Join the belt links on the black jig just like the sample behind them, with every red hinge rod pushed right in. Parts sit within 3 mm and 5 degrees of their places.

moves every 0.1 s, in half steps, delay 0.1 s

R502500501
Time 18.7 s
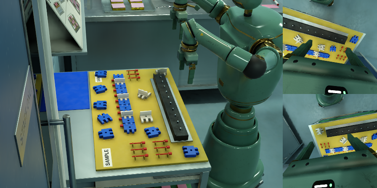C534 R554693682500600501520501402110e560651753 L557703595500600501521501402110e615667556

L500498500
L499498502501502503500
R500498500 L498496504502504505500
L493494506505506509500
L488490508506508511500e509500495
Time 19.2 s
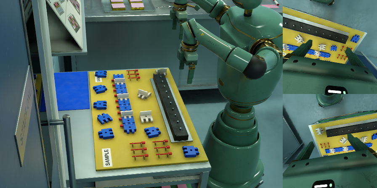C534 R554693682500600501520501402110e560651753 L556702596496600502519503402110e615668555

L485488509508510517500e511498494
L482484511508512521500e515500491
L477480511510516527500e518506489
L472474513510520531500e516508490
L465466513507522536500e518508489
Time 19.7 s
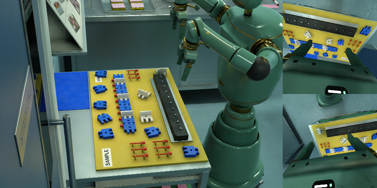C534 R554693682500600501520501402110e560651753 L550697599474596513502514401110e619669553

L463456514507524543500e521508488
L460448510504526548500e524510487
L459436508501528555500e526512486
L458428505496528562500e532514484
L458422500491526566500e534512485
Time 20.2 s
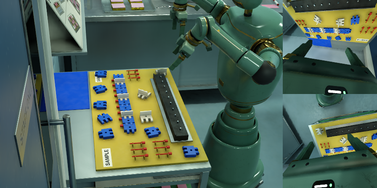C534 R554693682500600501520501402110e560651753 L539681601437574523472506404110e625671550

L462416496488524569500e535512485
L467414491485520570500e535516485
L473420487482516569500e535520485
L478426485482512569500e537520486
L484434488481512566500e539516487
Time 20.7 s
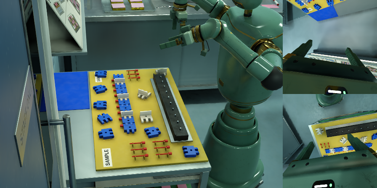C534 R554693682500600501520501402110e560651753 L531661598408530527464471411110e634675546

L490444493481512564500e534518489
R502500501 L496452505483514560500e528514493
L502460519485518557500e520512494
L511462534482526553500e512508497
L523466550477532551500e503508497
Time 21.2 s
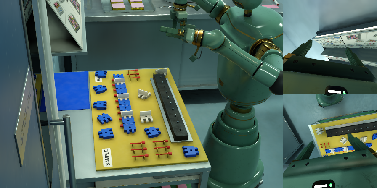C534 R554693682500600501520501402110e560651753 L530650601408490539473443422110e640678545

L535470562472538551500e499504502
L543480573467542547500e491498500
L551498581463546542500
L557520581456548537500
L564542576450550532500e483494503
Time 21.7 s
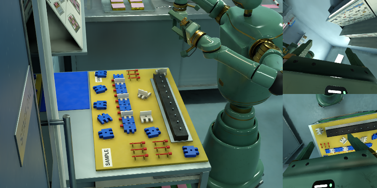C534 R554693682500600501520501402110e560651753 L544648622441478578481410460110e638677545

L565562565444550527500e482490505
L560580552440548521500e480488506
L556590537437546517500e477488507
L547596517435540512500e473486510
L538596500432536508500e473484510
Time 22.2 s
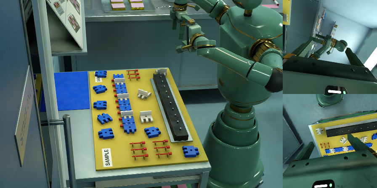C534 R554693682500600501520501402110e560651753 L557668632475515595491401514110e633675546

L528592482431532506500e473480512
L518584466434526505500e473484512
L511576452435522503500e474482512
L503564442436516499500e476478513
L499550436437510497500e476480513
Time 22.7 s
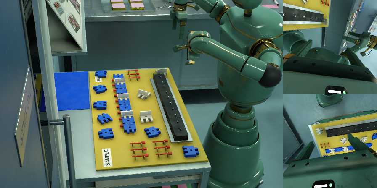C534 R554693682500600501520501402110e560651753 L561691620494570571503429571110e627671549

L496540432443504496500e476484513
L492530432447498495500e476486513
L491518434450496494500e478482514
L492508437455492492500e483478514
L494502442459490492500e485480513
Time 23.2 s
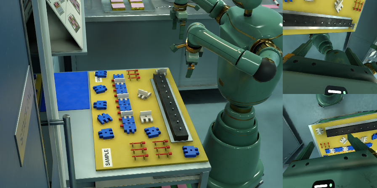C534 R554693682500600501520501402110e560651753 L560696604497593537499463593110e622667552

L493498448463488494500e483486512
L494494455469488496500e484492510
L496490461473488496500e487492509
L496490465478486496500e490492508
L497488474479488497500e491486509
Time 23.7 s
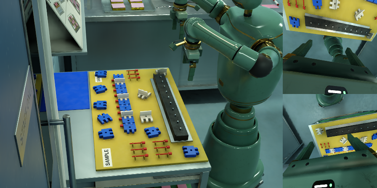C534 R554693682500600501520501402110e560651753 L558695593499599511487489598110e619664554

L498490479483490499500e492490507
L499490484487490499500e493494506
L500494487492492498500e497498503
L500494491494496499500e497498503
L500496496496498500500e499498502
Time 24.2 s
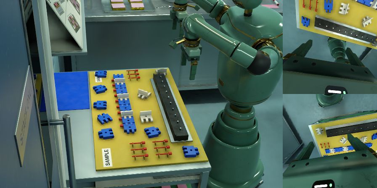C534 R554693682500600501520501402110e560651753 L558693588500600501479499598110e618663556

hold
hold
hold
B501502500
B504509499
B508518498
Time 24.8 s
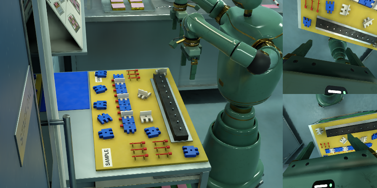C534 R554693680500600500520500402110e560651751 L557693587500600500479500598110e617662554

B512527497
B515535496
B518541495
B522548494
B524552494
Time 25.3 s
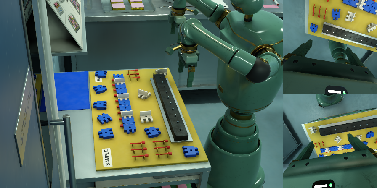C534 R550693662500600500519500402110e556651733 L552693569500600500481500598110e611662535

B525555494
B525557494
B525556493
B524554494
B523552494
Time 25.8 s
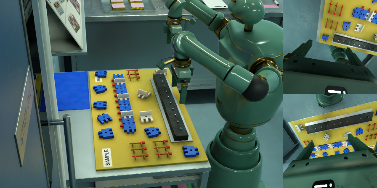C534 R542693633500600501516501401110e551651704 L542693539500600500483500599110e601662505

B521547495
B518540496
B515533496
B511525497
B507516498
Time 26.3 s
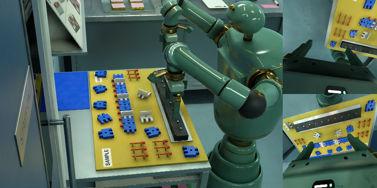C534 R537693614500600501515501401110e546651684 L535693520500600500484500599110e593662485

hold
hold
hold
R502502501 L502502501
R499512497e498508499 L499512497e498510499
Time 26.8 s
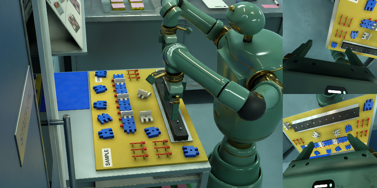C534 R536694612500600501515501401110e546651683 L535694519500600500485500599110e593663483

R498522499e496518500 L498524499e497522497
R497534501e491530501 L497534501e493534495
R497544501e488536502 L497542501e494540493
R500548500501500498500e487540501 L500546500501500498500e495544491
R502542501e487540501 L501544498e494542493
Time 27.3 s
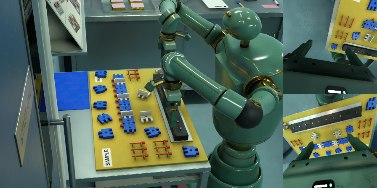C534 R536704612501600501515501401110e544659683 L534703519501600500485500599110e591671481

R500538500e488538502 L500538500e494542493
R500542500e487542501 L502542501e492546493
R500544500e485544500 L502544501e493548491
R500540500e485542500 L500540500e492544493
R502536501e485540500 L500536500e492542493
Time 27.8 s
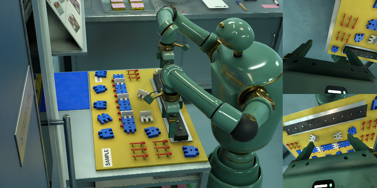C534 R535715612501600501515501401110e540670683 L534715519501600500485500599110e589683479

R502536501e487538501 L500536500e492540493
R502536501e485540500 L502536501e492540493
R500534500e486538499 L502534501e492538493
R500534500e487536499 L500532500e492538493
R502540501e485542500 L502540501e492546493
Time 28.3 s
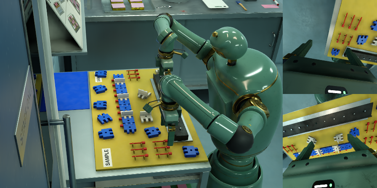C534 R535725612501600501515501401110e536680684 L534725519501600500485500599110e587694477

R502542501e483546500 L502542501e490550492
R502546501e480548501 L500546500e491552490
R502542501e481546499 L502542501e490548492
R502542501e479546498 L504542501e490550492
R502538501e481542499 L503536499e490546492
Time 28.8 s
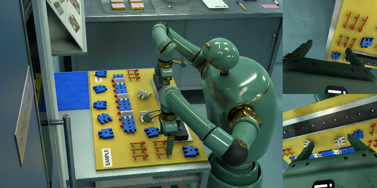C534 R535736612501600501515501401110e531692683 L534736519501600500485500599110e585707475

R504534501e484538498 L503532499e492540493
R504528501e486536499 L504528501e492538493
R504522501499500502500e486532497 L504522501499500502500e491538496
R504512500 L504512501
hold
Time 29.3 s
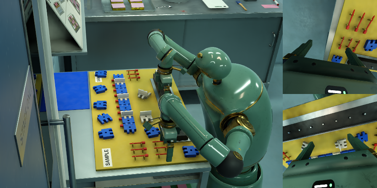C534 R536743612500600501515501401110e528700683 L534743519500600500485500599110e583716473

hold
L502500501
hold
L500500500
E494506
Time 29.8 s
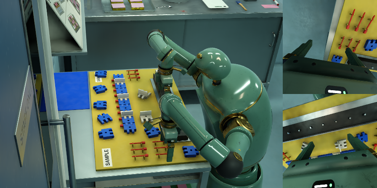C534 R536743612500600501515501401110e528700683 L535742519500600500485500599110e583716473

E476523
E455543
E446552
E457541
hold
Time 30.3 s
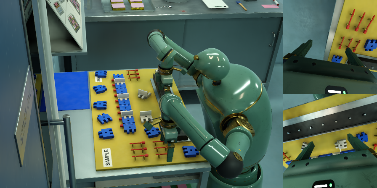C534 R536743612500600501515501401110e528700683 L535742519500600500485500599110e583716473

hold
hold
hold
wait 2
R491498503500510500500 L491500509
R481498503500526500500 L475500520500498500500
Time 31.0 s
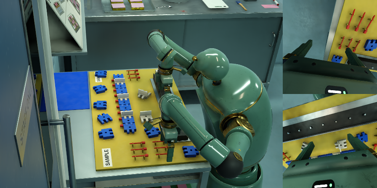C534 R536743612500600501514501401110e528700683 L535742519500600500485500599110e582716474

R461500506500550500500 L447500541500496500500
R442500507500570500500 L426500560500496500500
R430500510500584500500 L410500571500496500500
R426498509500592500462 L401500578502496502462
R424498509500596500500 L399502580502496502500
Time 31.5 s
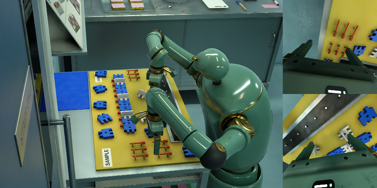C534 R521743614501600501451501413092e527702685 L514742534501600500481500598105e563713487

R422500510500596500500 L399502580500494502500
R422500510500594502500 L397502579500494502500
R422500510500594502500 L397504579500494502500
R422500508500596502500 L399518580
R422500508500596500500 L403534578500496502500
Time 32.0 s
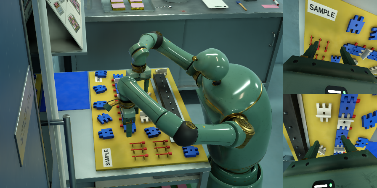C534 R502743617501600500404501473072e526704683 L490743552501600500477500597072e544710515

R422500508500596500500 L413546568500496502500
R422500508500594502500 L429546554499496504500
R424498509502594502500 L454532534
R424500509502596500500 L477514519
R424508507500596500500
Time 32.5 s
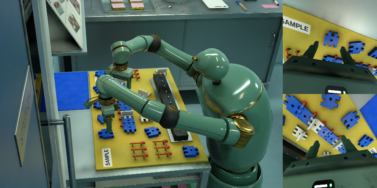C534 R481743620501600500418501557072e523706674 L472753566501600500474500597072e536716539

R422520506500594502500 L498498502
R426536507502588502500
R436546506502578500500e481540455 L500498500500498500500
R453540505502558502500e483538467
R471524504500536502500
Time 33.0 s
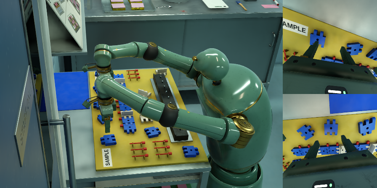C534 R462752622501600500486500599072e518714663 L471753567500600500473500596072e536717540

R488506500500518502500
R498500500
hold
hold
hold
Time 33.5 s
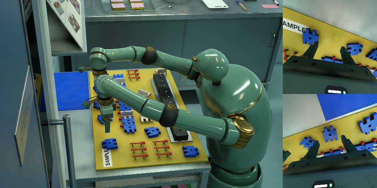C534 R460753622500600500494500600072e518715662 L471753567500600500473500596072e536716540

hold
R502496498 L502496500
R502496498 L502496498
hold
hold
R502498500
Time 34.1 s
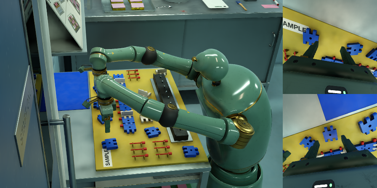C534 R460752622500600500493500600072e518715662 L471753567500600500473500596072e536716540

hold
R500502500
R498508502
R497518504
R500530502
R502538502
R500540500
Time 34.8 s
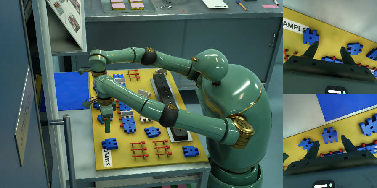C534 R459759622500600500493500600072e517718664 L471753567500600500473500596072e536716540

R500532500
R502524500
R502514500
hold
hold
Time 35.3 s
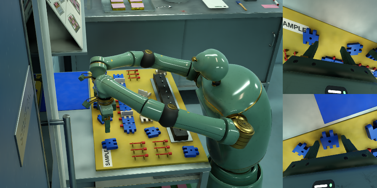C534 R459765622500600500493500600072e516722665 L471752567500600500473500596072e536716540

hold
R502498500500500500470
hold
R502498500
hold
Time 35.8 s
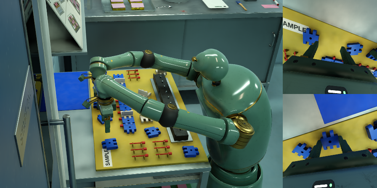C534 R459765622500600500493500600054e516722665 L471753567500600500473500596072e536716540

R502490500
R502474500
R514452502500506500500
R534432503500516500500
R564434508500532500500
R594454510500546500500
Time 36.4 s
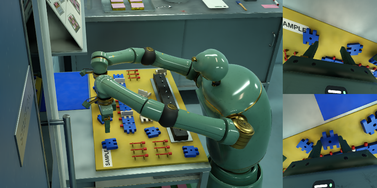C534 R464754622500600500501500600054e518715670 L471753567500600500473500596072e536716540

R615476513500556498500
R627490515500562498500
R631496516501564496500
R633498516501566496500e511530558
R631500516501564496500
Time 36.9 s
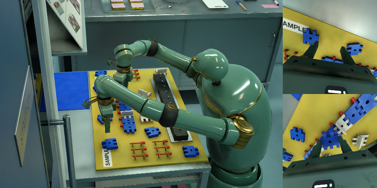C534 R494750626499600500552501586054e522718691 L471753567500600500473500596072e536716540

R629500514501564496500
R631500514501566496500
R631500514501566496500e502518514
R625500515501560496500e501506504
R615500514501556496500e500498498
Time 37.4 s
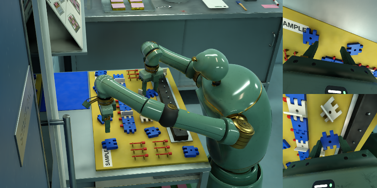C534 R531750630499600500592501538054e523723696 L471752567500600500473500596072e536716540

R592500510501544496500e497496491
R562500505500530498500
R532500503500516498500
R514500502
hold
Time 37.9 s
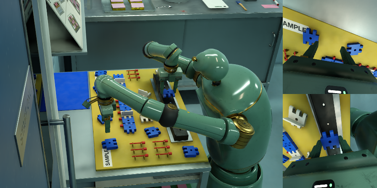C534 R544750631500600500599500515054e523723694 L471753567500600500473500596072e536716540

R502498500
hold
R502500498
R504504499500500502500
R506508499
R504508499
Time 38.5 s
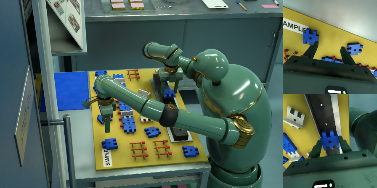C534 R545751631499600500599501515054e522724693 L471752567500600500473500596072e536716540

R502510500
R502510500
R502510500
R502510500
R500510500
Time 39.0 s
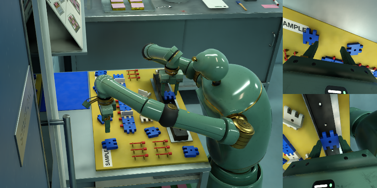C534 R545754631499600500599501515054e522725694 L471753567500600500473500596072e536716540

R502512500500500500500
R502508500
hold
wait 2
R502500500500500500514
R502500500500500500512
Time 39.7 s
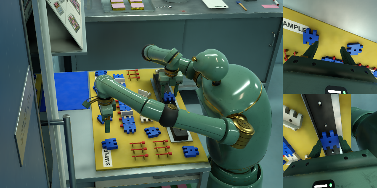C534 R545755631499600500599501515054e522727694 L471753567500600500473500596072e536716540

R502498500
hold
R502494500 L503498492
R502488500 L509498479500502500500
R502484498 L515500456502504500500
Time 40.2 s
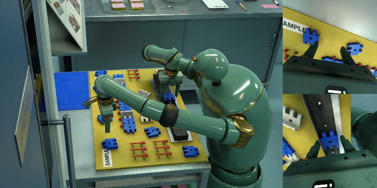C534 R545755631499600500599501515066e522726694 L472753566500600500473500596072e536716537

R502482498 L523504431502506500500
R491484495500498500500 L526512423500506500500
R472490488500494500500 L524524435500504500500
R445498475500490500506 L516524460
R419500461500486500500 L507516483
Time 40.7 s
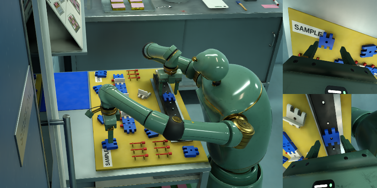C534 R541752629499600500598501518066e522723693 L477756550499600500477499597072e540718517

R398498452500484500500
R388498449500482502500
R385498446500480502500
R385498446498480502500
R383498446498480502500
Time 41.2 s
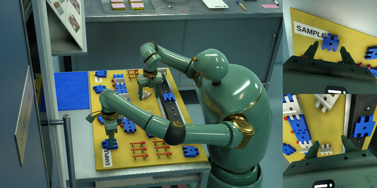C534 R513752616501600500594499533072e520718684 L477758549500600500477500597072e540719516

R381500445498480502500
R383500446500480502500
R385502446500480502500
R389510447499480504500
R396526450497482504500
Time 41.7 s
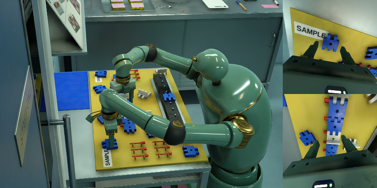C534 R480753602502600500586498551072e518714660 L477758549500600500477500597072e540719516

R417532461497486504500
R445526473499492504500
R472512486499496504500
R489502492500498502500
hold
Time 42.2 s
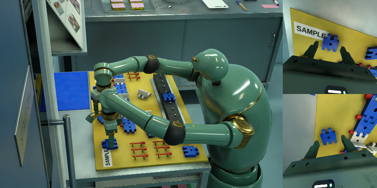C534 R467758596501600500582500557072e520717642 L477758549500600500477500597072e540719516

hold
hold
hold
R502504500
R502512500
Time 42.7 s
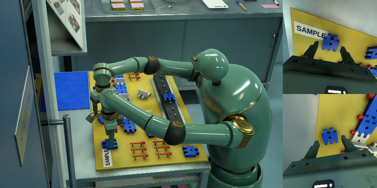C534 R467758595500600500582500557072e520718642 L477758549500600500477500597072e540719516

R500522502
R500528502
R502526500
R502518500
R502508500
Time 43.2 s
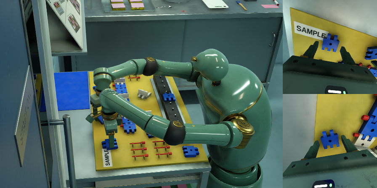C534 R466765596500600500582500557072e518721645 L477758549500600500477500597072e540719516

hold
hold
R502498500500502500470
hold
hold
hold
